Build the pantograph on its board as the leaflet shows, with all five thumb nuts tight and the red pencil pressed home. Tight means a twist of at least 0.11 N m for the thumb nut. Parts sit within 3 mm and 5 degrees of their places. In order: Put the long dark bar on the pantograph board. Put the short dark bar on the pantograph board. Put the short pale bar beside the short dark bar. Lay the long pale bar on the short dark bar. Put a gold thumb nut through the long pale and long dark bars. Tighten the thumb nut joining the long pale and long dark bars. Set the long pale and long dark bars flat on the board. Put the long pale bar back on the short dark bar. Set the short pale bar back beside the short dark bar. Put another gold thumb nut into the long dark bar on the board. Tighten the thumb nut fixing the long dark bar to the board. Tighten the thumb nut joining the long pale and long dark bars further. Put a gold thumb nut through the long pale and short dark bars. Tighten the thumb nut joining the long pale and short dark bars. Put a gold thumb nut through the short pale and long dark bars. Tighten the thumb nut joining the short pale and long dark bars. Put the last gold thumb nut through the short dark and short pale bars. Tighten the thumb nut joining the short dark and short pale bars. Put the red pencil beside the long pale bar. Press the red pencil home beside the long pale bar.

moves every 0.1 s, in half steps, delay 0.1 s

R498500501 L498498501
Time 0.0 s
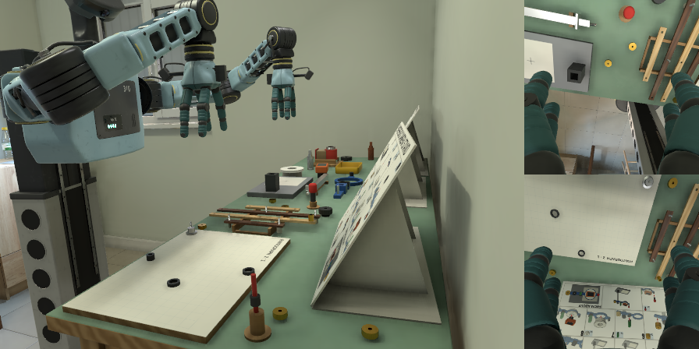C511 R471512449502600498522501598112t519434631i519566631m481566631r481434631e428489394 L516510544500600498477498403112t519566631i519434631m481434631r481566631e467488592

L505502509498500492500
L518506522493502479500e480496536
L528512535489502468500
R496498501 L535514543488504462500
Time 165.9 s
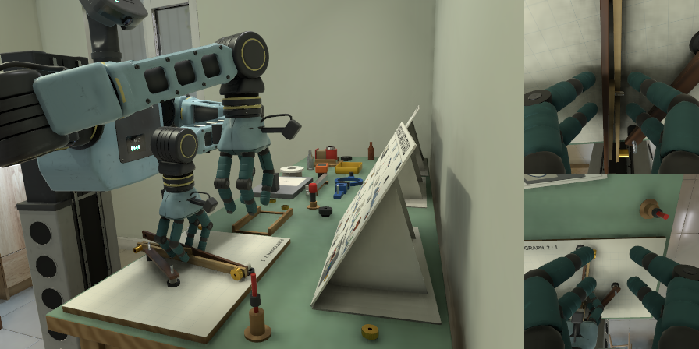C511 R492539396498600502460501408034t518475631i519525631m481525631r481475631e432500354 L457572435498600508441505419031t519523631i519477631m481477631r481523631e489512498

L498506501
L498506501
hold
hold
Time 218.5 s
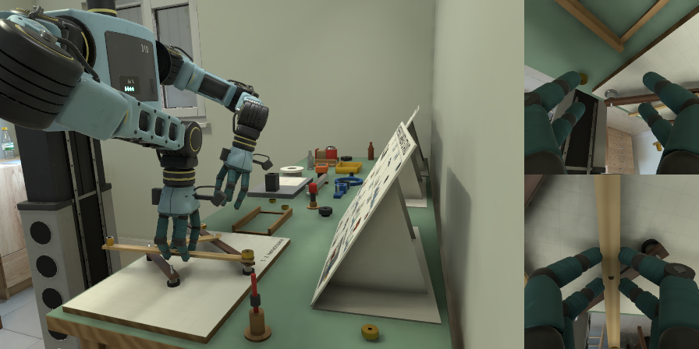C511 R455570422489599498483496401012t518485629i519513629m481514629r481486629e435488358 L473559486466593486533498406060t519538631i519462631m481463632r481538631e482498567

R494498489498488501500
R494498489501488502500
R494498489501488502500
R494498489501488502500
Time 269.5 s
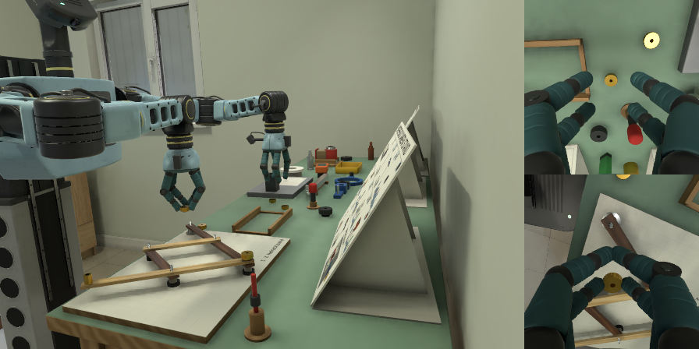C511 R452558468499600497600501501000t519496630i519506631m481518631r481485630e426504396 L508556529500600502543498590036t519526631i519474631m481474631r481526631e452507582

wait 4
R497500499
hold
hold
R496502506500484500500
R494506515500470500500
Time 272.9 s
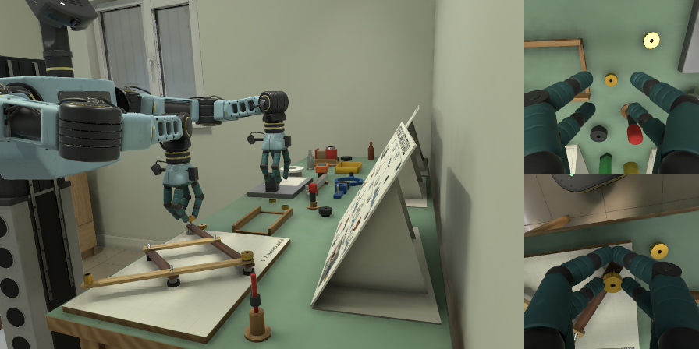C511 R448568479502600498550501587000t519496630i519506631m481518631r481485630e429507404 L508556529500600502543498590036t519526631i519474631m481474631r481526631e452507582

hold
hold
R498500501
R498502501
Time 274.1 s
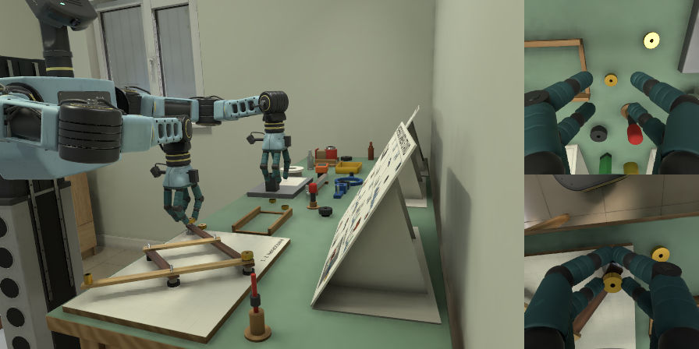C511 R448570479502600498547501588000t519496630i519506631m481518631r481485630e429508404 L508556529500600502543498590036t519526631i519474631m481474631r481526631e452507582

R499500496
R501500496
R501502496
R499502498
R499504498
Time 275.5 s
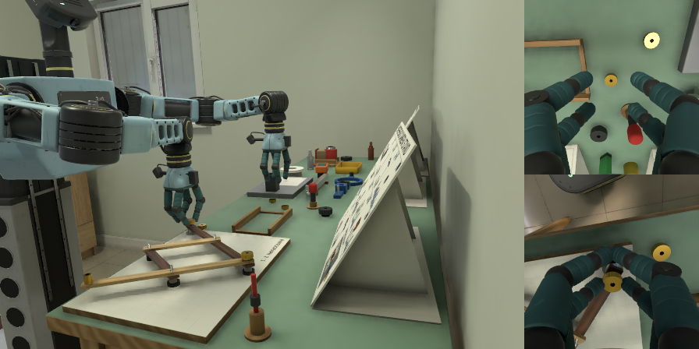C511 R449570479502600498553501585000t519496630i519506631m481518631r481485630e429508404 L508556529500600502543498590036t519526631i519474631m481474631r481526631e452507582

R502500506500548500500
R504500505500548500500
R504500505500548500500
R503500503499550498500
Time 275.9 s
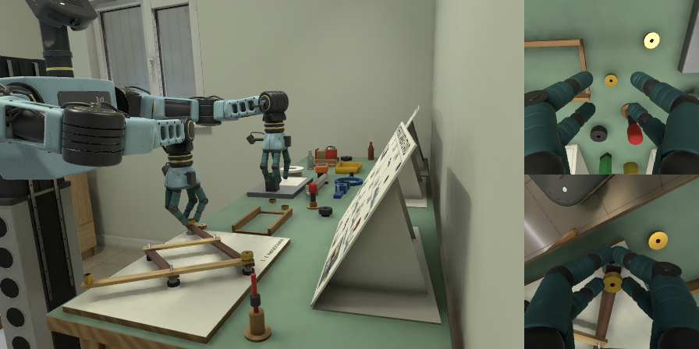C511 R449570480500600497577502564000t519496630i519506631m481517630r481485630e430509406 L508556529500600502543498590036t519526631i519474631m481474631r481526631e452507582

R503500503501550497500
R505500503502548499500
R504500501502548499500
R504500501500548500500
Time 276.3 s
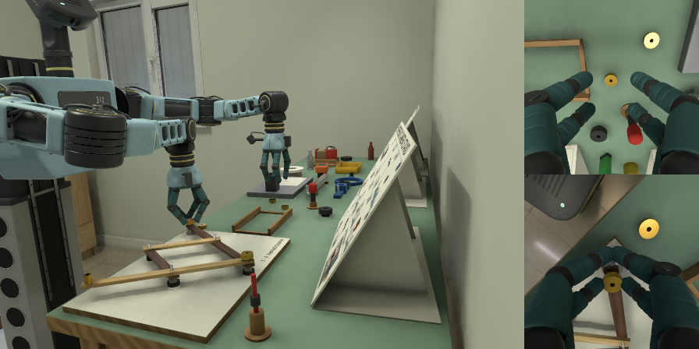C511 R450570480500600497590501543000t519496630i519506631m481517630r481485630e430510406 L508556529500600502543498590036t519526631i519474631m481474631r481526631e452507582

R504500501500548500500
R504500501500548500500
R504500501500548500500
R504500501500548500500
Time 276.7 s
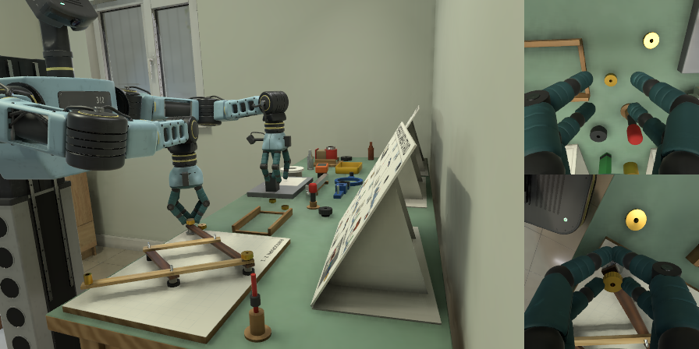C511 R451570480499600497599501516000t519496630i519506631m481518631r481485630e430511407 L508556529500600502543498590036t519526631i519474631m481474631r481526631e452507582

R504500501500548500500
R504498499499548498500
R504498499499550498500
R506500498499550498500
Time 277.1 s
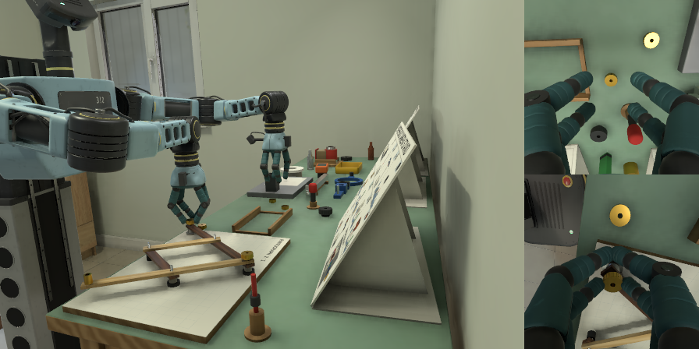C511 R452570480498600497599501484000t519496630i519506631m481518631r481485630e430512408 L508556529500600502543498590036t519526631i519474631m481474631r481526631e452507582

R505500496502548499500
R503500497502546499500
R501498497502532499500
R499500498500518500500
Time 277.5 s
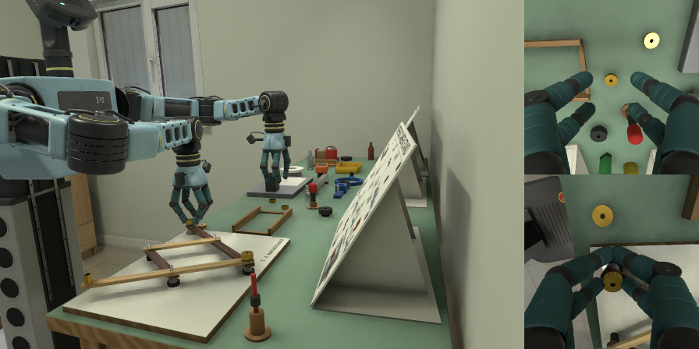C511 R453570479498600498590501457000t519496630i519506631m481518631r481485630e430513408 L508556529500600502543498590036t519526631i519474631m481474631r481526631e452507582

hold
hold
hold
R499500498500516500500
R503500497500532500500
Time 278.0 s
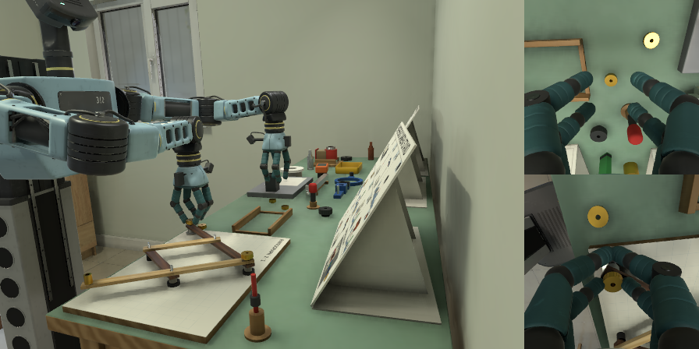C511 R454570479498600498588501453000t519496630i519506631m481518631r481485630e430513408 L508556529500600502543498590036t519526631i519474631m481474631r481526631e452507582

R503500495500546500500
R504500494500550500500
R504500494500550500500
R504500494499550498500
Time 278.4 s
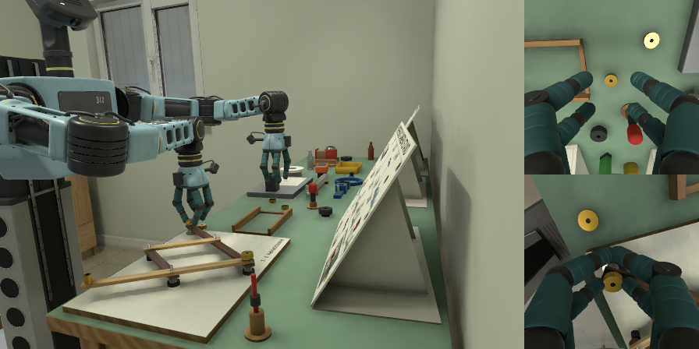C511 R454570479497600498576501435000t519496630i519506631m481518631r481485630e430514408 L508556529500600502543498590036t519526631i519474631m481474631r481526631e452507582

R504500492499550498500
R504500492499552498500
R502500493500552500500
R502500493500550500500
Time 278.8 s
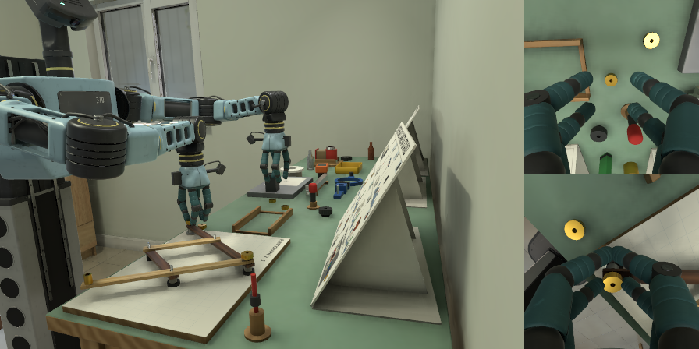C511 R455571478497600499554501416000t519496630i519506631m481518631r481485630e430514407 L508556529500600502543498590036t519526631i519474631m481474631r481526631e452507582

R501500491502550499500
R499500492502550499500
R499500492500550500500
R499500492500550500500
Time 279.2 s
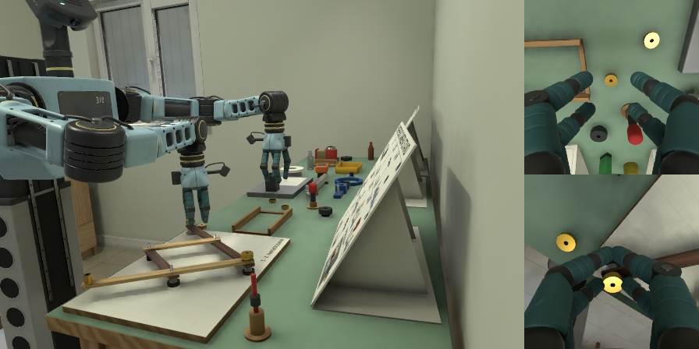C511 R455571477497600500530501405000t519496630i519506631m481518631r481485630e429515406 L508556529500600502543498590036t519526631i519474631m481474631r481526631e452507582

R499500492500550500500
R497498490499550498500
R497498490499550498500
R495498491500550500500
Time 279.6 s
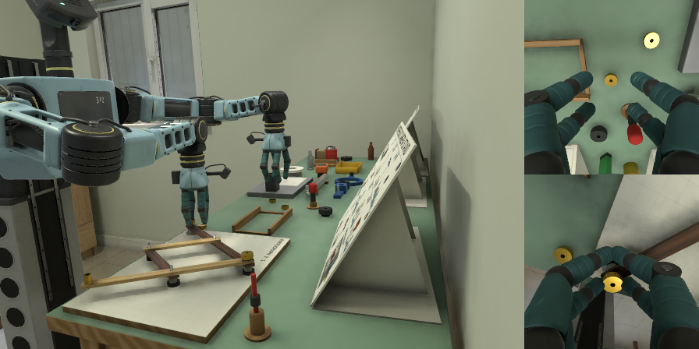C511 R455571476497600501498501400000t519496630i519506631m481518631r481485630e428516406 L508556529500600502543498590036t519526631i519474631m481474631r481526631e452507582

R495500491500550500500
R495500491500550500500
R495500491500550500500
R493498492500550500500
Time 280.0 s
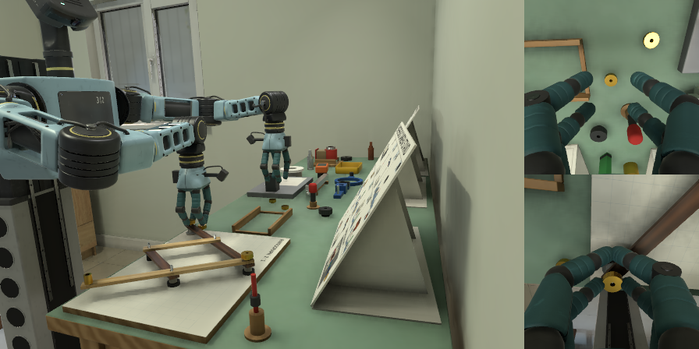C511 R455570475498600502469501405000t519496630i519506631m481518631r481485630e427518404 L508556529500600502543498590036t519526631i519474631m481474631r481526631e452507582

R493498492500550500500
R493498492500550500500
R493500492500550500500
R493498492500550500500
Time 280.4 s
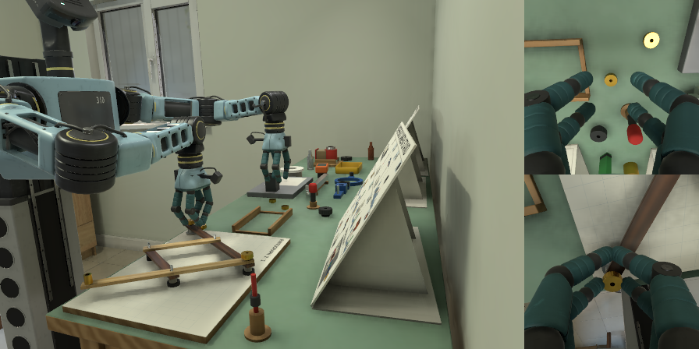C511 R454570474498600503442501418000t519496630i519506631m481517631r481485630e426519403 L508556529500600502543498590036t519526631i519474631m481474631r481526631e452507582

R493498492500550500500
R494500494500548500500
R494500496500534500500
hold
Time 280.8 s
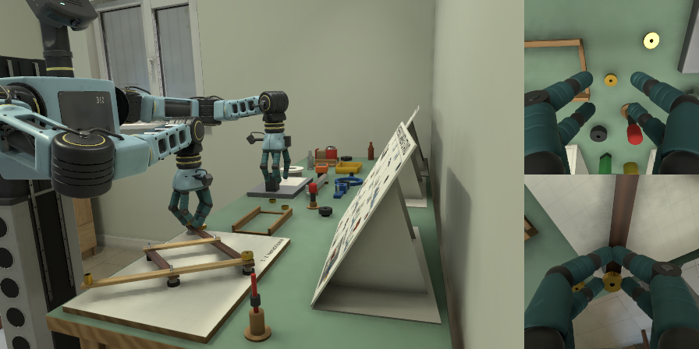C511 R453570473499600503423501436000t519496630i519506631m481517631r481484630e425520402 L508556529500600502543498590036t519526631i519474631m481474631r481526631e452507582

R497498499500506500500
L497498499
hold
hold
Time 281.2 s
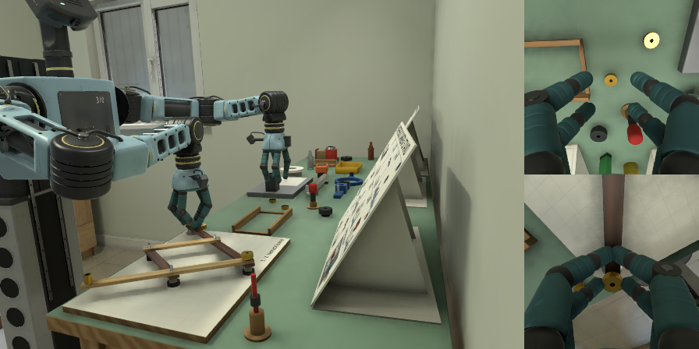C511 R453570473499600503416501445000t519496630i519506631m481517631r481484630e425520402 L508556529500600502543498590036t519526631i519474631m481474631r481526631e452507582

R495500497500516500500
R494500496500532500500
R492498494500546500500
R490498495500550500500
R490498495500550500500
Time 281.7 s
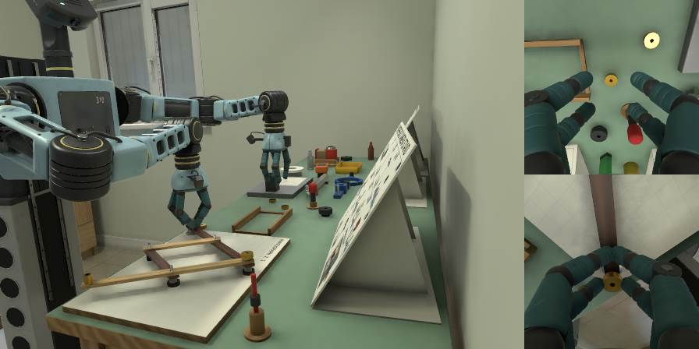C511 R452570473500600503409501458000t519496630i519506631m481517631r481484630e425521402 L508556529500600502543498590036t519526631i519474631m481474631r481526631e452507582

R491498497500550500500
R491500497500550500500
R491500497500550500500
R489500497500550500500
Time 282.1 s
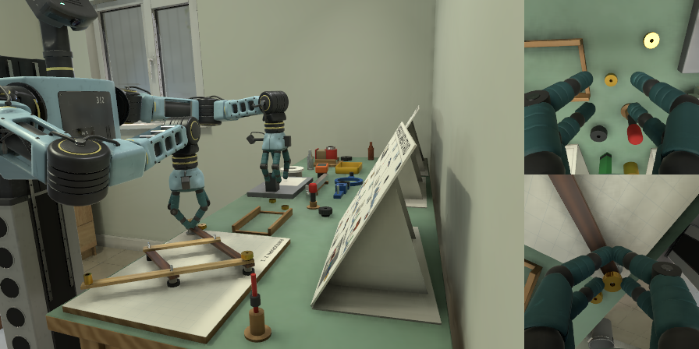C511 R451570473501600503401501486000t519496630i519506631m481517631r481484630e424523401 L508556529500600502543498590036t519526631i519474631m481474631r481526631e452507582

R489500499500550500500
R490500501500550500500
R490500501500550500500
R490500501500550500500
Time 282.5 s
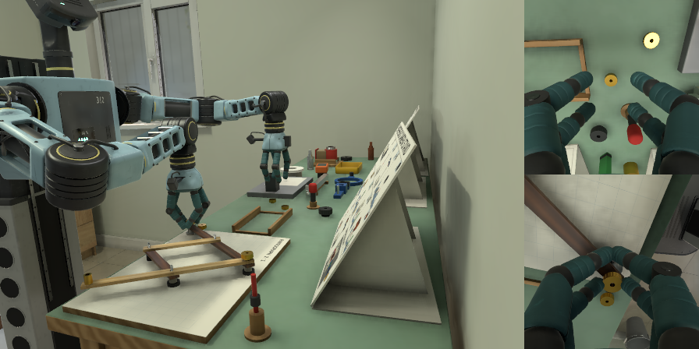C511 R450570473502600503401501516000t519496630i519506631m481517631r481484630e423525401 L508556529500600502543498590036t519526631i519474631m481474631r481526631e452507582

R490498501500550500500e500496500
R490500501500550500500
R490500501500550500500
R490500501501550502500
